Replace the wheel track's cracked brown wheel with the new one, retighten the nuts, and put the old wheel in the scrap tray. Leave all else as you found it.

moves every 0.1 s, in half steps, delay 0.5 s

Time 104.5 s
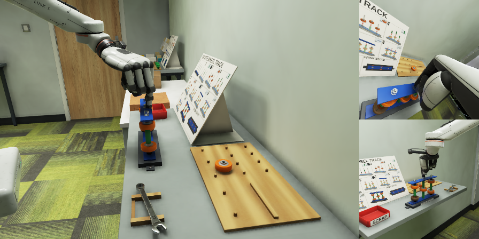C521 R473557443522597486582474449000t530563614i523575679m509562606r486557594l468555585e360462399

R467496477
R482498509
R498500524
R509500528i499503501
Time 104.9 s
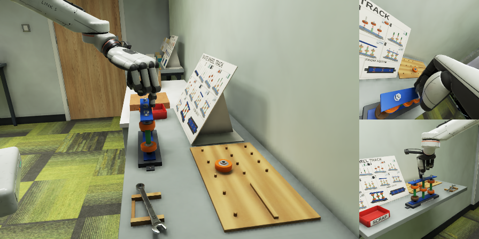C521 R477557443521597486582475449000t530563614i525567676m509562606r486557594l468555585e363463401

R507500535i499502501
R503500536i500498500
R515500513i501494498
R529498482i501494498
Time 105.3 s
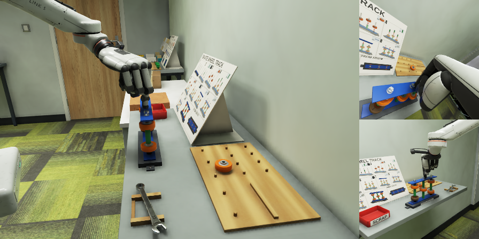C521 R472557440522597486582474449000t530563614i525568677m509562606r486557594l468555585e358462397

R507498457i501496499
R473498450i500501501
R473498465
R490498487
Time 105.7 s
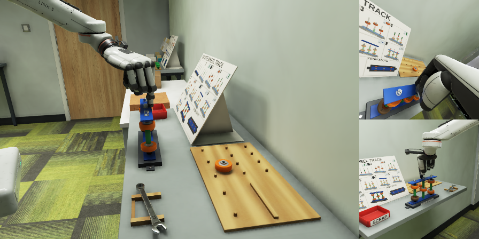C521 R474557446522597486582474449000t530563614i524573678m509562605r486557594l468555585e361463401

hold
hold
R493500511
R492498522
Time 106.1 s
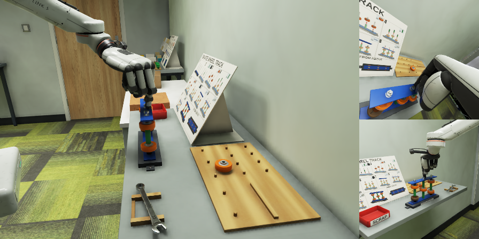C521 R473557438522597487582475449000t530563614i525567677m509562606r486557594l468555585e359462397

R500498526
R508500527
R506500533
R503500533
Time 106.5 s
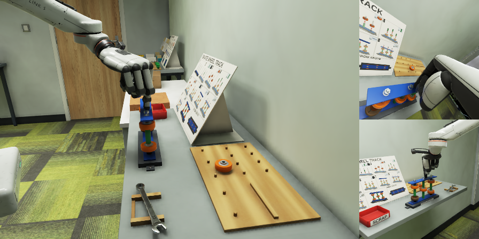C521 R472557438522597487582474449000t530563614i525567676m509562606r486557594l468555585e358462396

R516500510i501492498
R527498479i501493498
R504498456i500498499
R475498451i500501500
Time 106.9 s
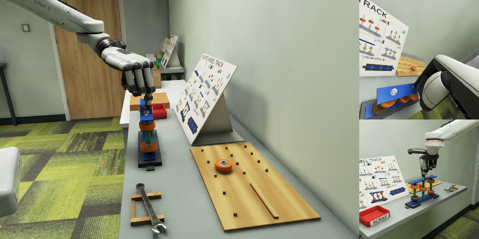C521 R473557443522597486582474449000t530563614i524573678m509562606r486557594l468555585e360462399

R467498475
R481498508
R498500524i500501501
R509500528i499504502
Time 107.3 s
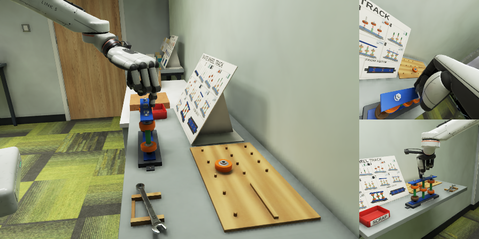C521 R477557443521597486582474449000t530563614i525566676m509562606r486557594l468555585e363463401

R507500532
R505500532i500495498
R517500509i501492498
R526500482i501492498
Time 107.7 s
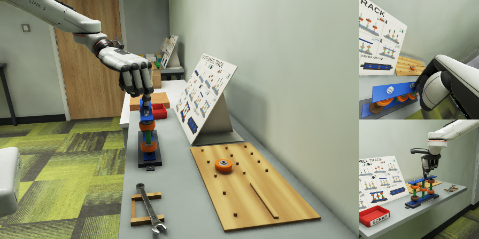C521 R472557440522597487582474449000t530563614i525569677m509562606r486557594l468555585e358462397

R504498456
R475498451i499500500
R469496476i500502501
R481498508
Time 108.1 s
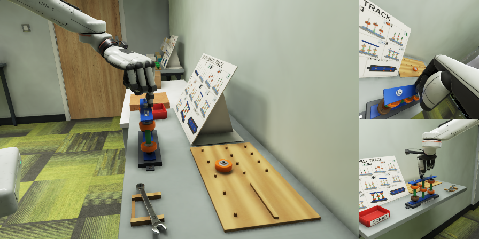C521 R474557446522597486582474449000t530563614i524570677m509562605r486557594l468555585e361463401

R498500524
R509500528
R507500535
R503500533
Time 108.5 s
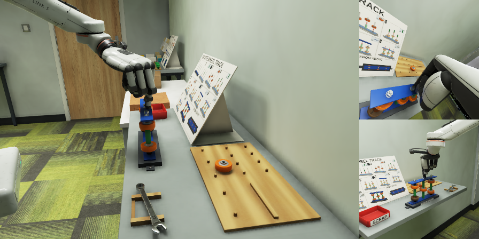C521 R473557438522597487582475449000t530563614i525567676m509562606r486557594l468555585e359462398

R516500510i501492498
R525498480i500493498
R505498458i500498499
R475498451i500501500
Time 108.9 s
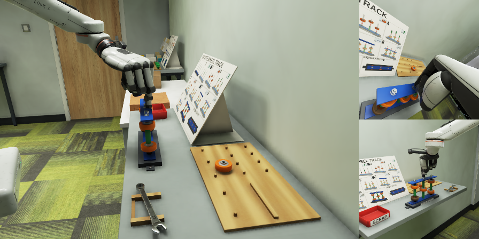C521 R473557442522597486582474449000t530563614i524573678m509562606r486557594l468555585e360462399

R469498476
R481498508
R498500524
R509500528i499503501
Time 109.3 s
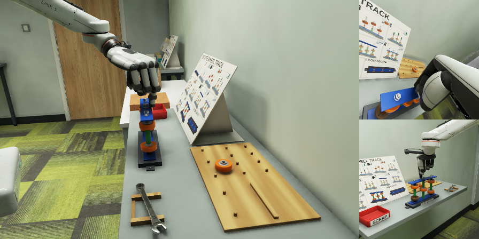C521 R476557442521597486582475449000t530563614i525566676m509562606r486557594l468555585e361463400

R508500537i500502501
R504500538
R514498512i501494498
R527498479
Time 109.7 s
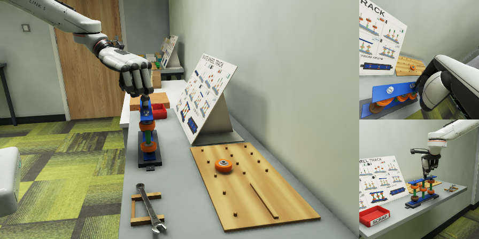C521 R472557440522597486582474449000t530563614i524568677m509562606r486557594l468555585e358462397

R507498457i500496499
R476498450i500499500
R473498465
hold
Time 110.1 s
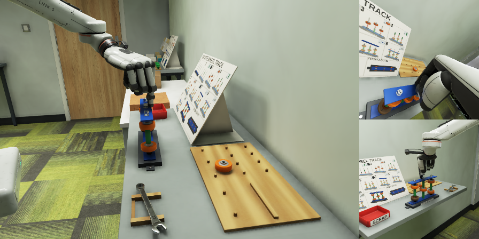C521 R474557446522597486582474449000t530563614i524573678m509562605r486557594l468555585e362463401

R499500498
hold
R502498503
R518498524
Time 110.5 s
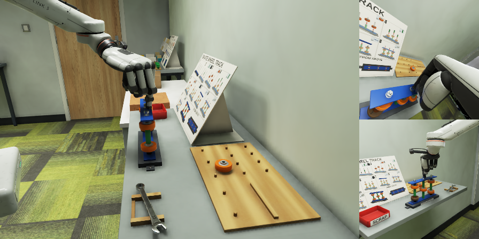C521 R473557438522597487582475449000t530563614i524568677m509562606r486557594l468555585e359462398

R530498545
R512500554
R482498555
R465496556
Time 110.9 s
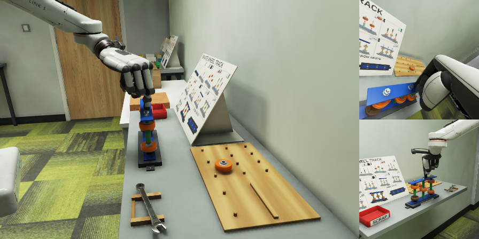C521 R473557437522597487582474449000t530563614i524568677m509562606r486557594l468555585e358462397

R464498554
R475500543
R485502530
R498502524
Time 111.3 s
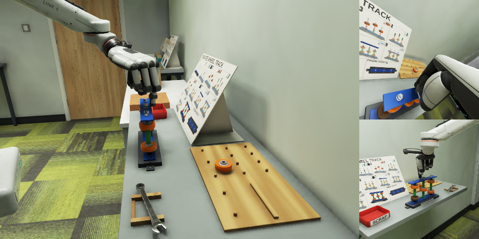C521 R476557447521597486582475449000t530563614i524568677m509562606r486557594l468555585e363463402

R508500524
R506500531
R503500530
R516500508i501493498
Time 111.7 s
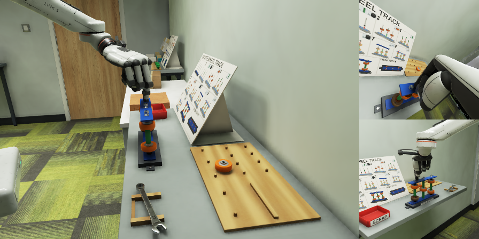C521 R469557458522596486582474449000t530563614i524568677m509562606r486557594l468555585e364464406

R527500479i501493498
R505498455
R473498450i500501500
R469496476
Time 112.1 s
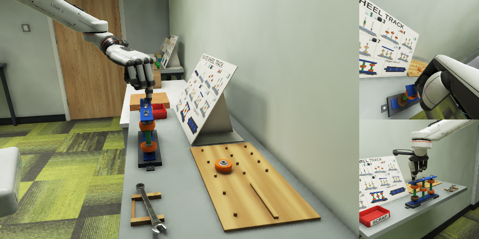C521 R471557464522597486582474449000t530563614i523574679m509562606r486557594l468555585e367465409

R482498509i500501500
R498500524
R510500525
R507500532i501495499
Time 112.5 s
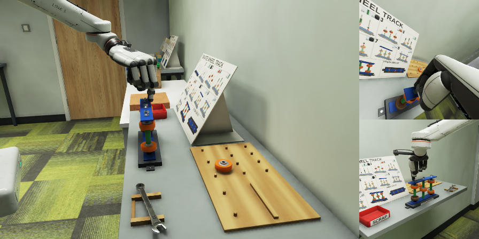C521 R473557459521597486582475449000t530563614i525566676m509562606r486557594l468555585e367465409

R502500532i501493498
R516500508i501492498
R528500478i500495499
R505500455i500499500
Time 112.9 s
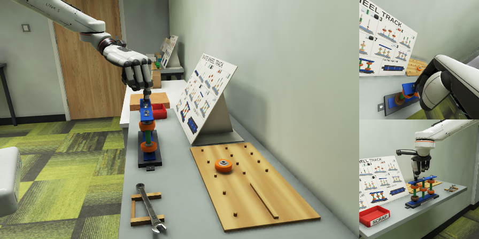C521 R470557460522597487582474449000t530563614i524572678m509562606r486557594l468555585e365464407

R473498450i500501500
R469496476
R481498508
R498500524i500499500
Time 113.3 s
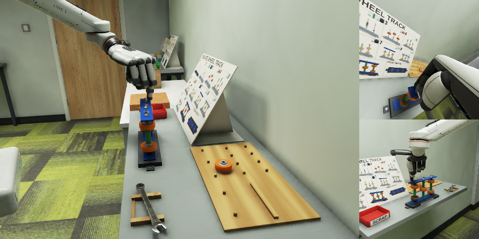C521 R473557464522597486582474449000t530563614i525567677m509562606r486557594l468555585e368465411

R508500527i500499500
R509500534i500498499
R505500532i501495498
R515500509i501493498
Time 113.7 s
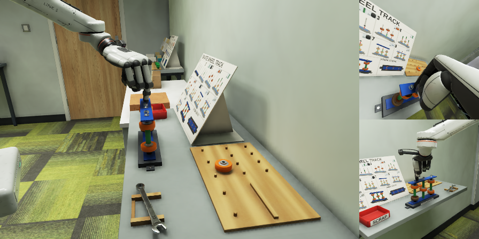C521 R469557457522597487582475449000t530563614i525567676m509562606r486557594l468555585e364464405

R525500480
R507498457
R475498449i500501500
R467496475i500501500
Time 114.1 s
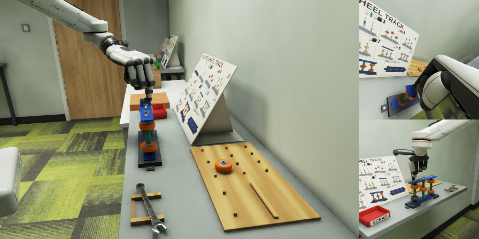C521 R471557464522597486582474449000t530563614i524570677m509562606r486557594l468555585e367465410

R482498509
R500500526
R508500527
R507498535i500501501
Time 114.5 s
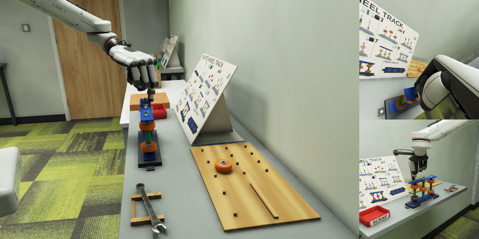C521 R473557459521597486582475449000t530563614i525567677m509562606r486557594l468555585e367465409

R503500536
R516502510i501495498
R528500481i500497499
R505498455i500496499
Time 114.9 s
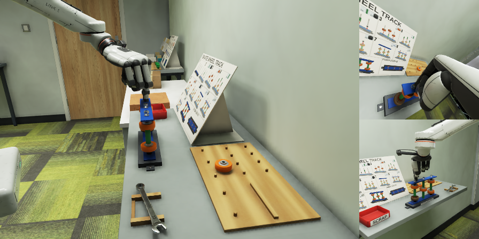C521 R470557460522597486582474449000t530563614i524571678m509562606r486557594l468555585e366464408

R475496449i500499500
R473496465i500498499
R489498486
Ri500501500
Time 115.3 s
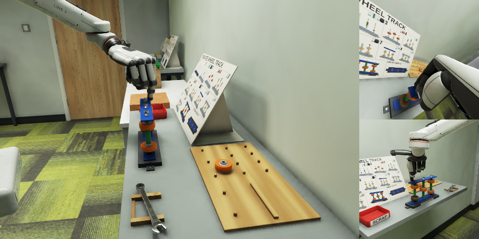C521 R473557464522597486582474449000t530563614i525569677m509562606r486557594l468555585e368465411

hold
R498500501
R495500509
R492498519
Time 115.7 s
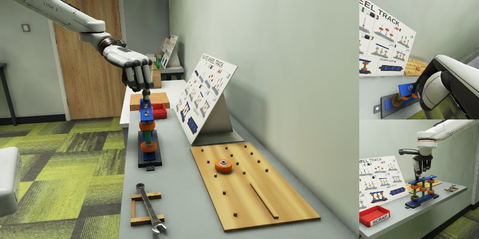C521 R470557456522597487582475449000t530563614i525566676m509562606r486557594l468555585e364464405

R498498524
R508498527i499503501
R507498535
R502500534
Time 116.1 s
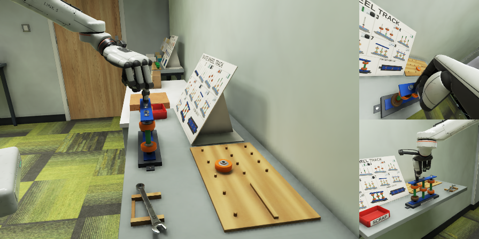C521 R470557456522597487582475449000t530562614i525565676m509562606r486557594l468555585e364464405

R515500509i501495498
R527498479i501494498
R505498455i500499500
R473498450i500502501
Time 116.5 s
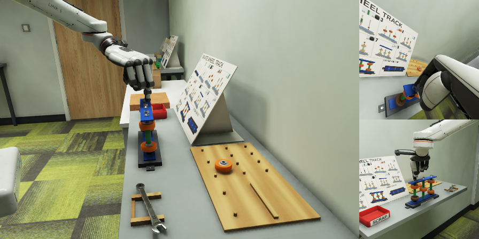C521 R471557461522597486582474449000t530563614i524572678m509562606r486557594l468555585e366464408

R469496476
R482498509
R498500524
R508500527
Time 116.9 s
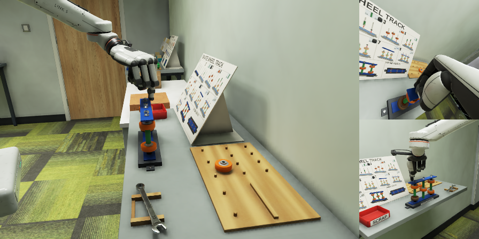C521 R474557462521597486582475449000t530563614i525565676m509562606r486557594l468555585e368465411

R507498532i500498499
R503498533i500495498
R515500509
R525500480
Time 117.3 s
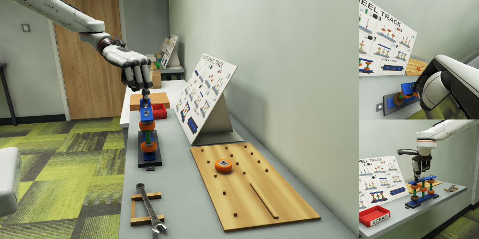C521 R469557459522597487582474449000t530563614i525569677m509562606r486557594l468555585e364464406

R505498455
R475498451
R467496477i500502501
R481498508
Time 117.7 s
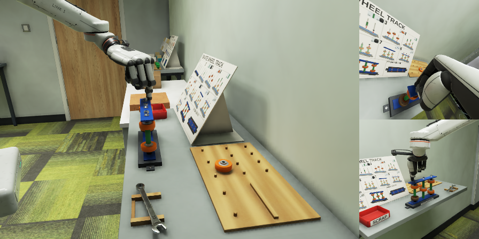C521 R472557464522597486582474449000t530563614i525566676m509562605r486557594l468555585e368465411

R498498524
R510500525
R509498534i500498499
R503500533i500495498
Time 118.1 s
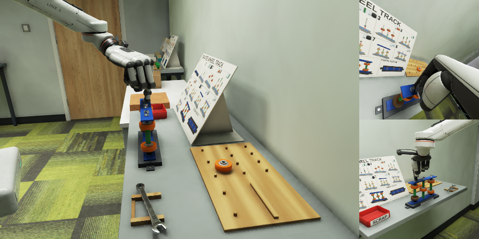C521 R470557457522597487582475449000t530562614i525565676m509562606r486557594l468555585e365464406

R515500509
R525500480
R505498458
R475498451
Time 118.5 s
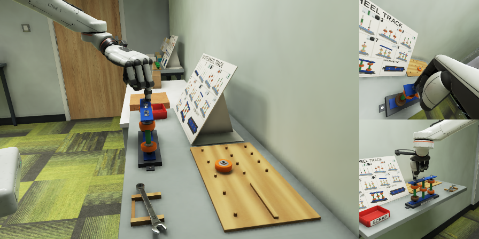C521 R471557462522597486582474449000t530563614i524573678m509562606r486557594l468555585e367465409

R469496476i500502501
R481496508
R498498524
R508500527
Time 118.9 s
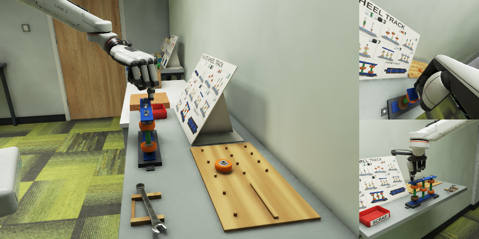C521 R474557462521597486582475449000t530562614i525565676m509562606r486557594l468555585e368465411

R507500532i500498499
R503500533i500495498
R516500510i501493498
R525498480
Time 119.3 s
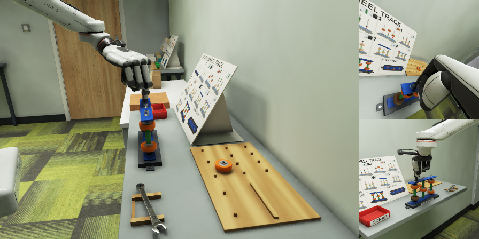C521 R469557459522597487582474449000t530563614i524570678m509562606r486557594l468555585e365464407

R505498455
R475498449i500501500
R473496465i500501500
hold
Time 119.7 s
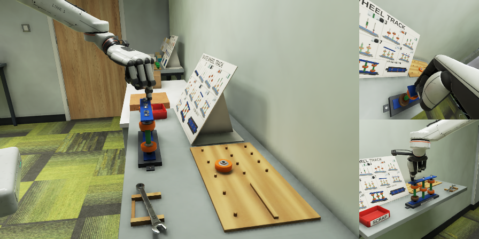C521 R471557465522597486582474449000t530563614i524567677m509562605r486557594l468555585e367465410

hold
hold
R495500509
R490498520
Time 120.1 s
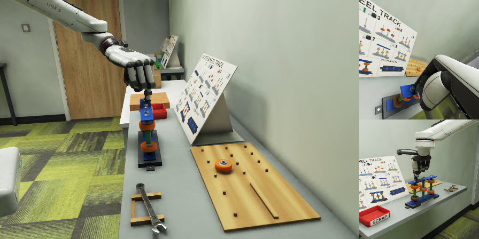C521 R470557456522597487582475449000t530563614i525566676m509562606r486557594l468555585e365464406

R498498524
R510498525i499503501
R507500535i499502501
R502500534i500499500
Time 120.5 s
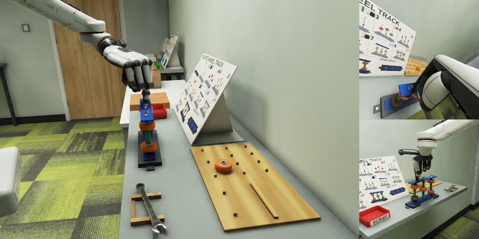C521 R470557457522597487582475449000t530563614i525565676m509562606r486557594l468555585e364464405

R515498509i501495498
R528498481
R505500455i500498499
R475498449i500502501
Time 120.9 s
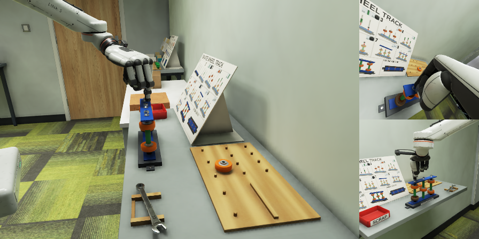C521 R471557461522597486582474449000t530563614i524572678m509562606r486557594l468555585e366464408

R469494476
R481496508
R498500524
R508500527
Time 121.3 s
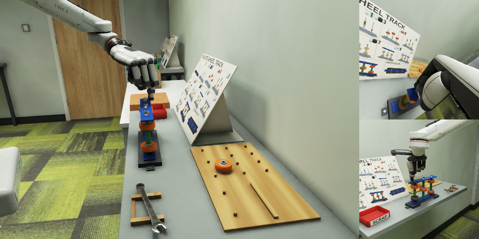C521 R474557462521597486582475449000t530563614i525566676m509562606r486557594l468555585e368465411

R507500532i500497499
R503500533i500495498
R515500509i501493498
R527498479i501494498
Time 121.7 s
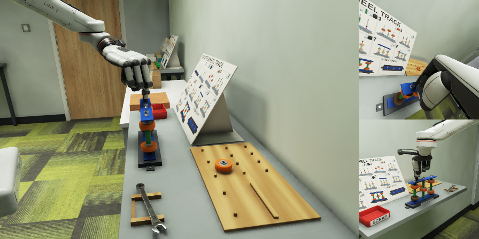C521 R469557459522597487582474449000t530563614i525569677m509562606r486557594l468555585e364464406

R505498455i499500500
R475498451i500502501
R467496477
R481498508
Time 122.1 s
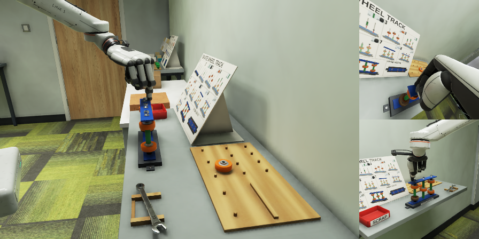C521 R471557465522597486582474449000t530563614i524568677m509562605r486557594l468555585e367465411

R498500524
R508500527i499501500
R509498534
R504498535
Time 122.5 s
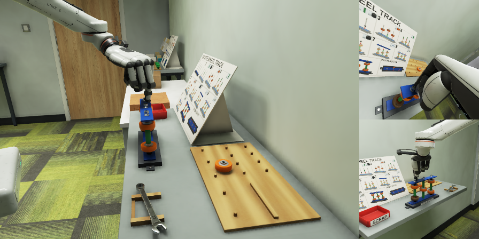C521 R470557457522597487582475449000t530563614i525566676m509562606r486557594l468555585e365464406

R514500512
R525500480
R505498455
R475498449
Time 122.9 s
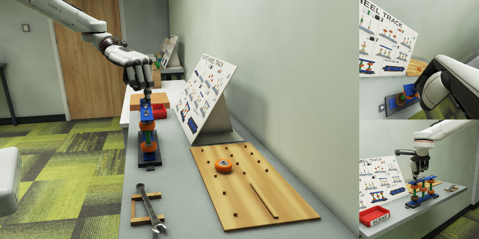C521 R470557461522597486582474449000t530563614i524572678m509562606r486557594l468555585e366464408

R473496465
R490498487
hold
hold
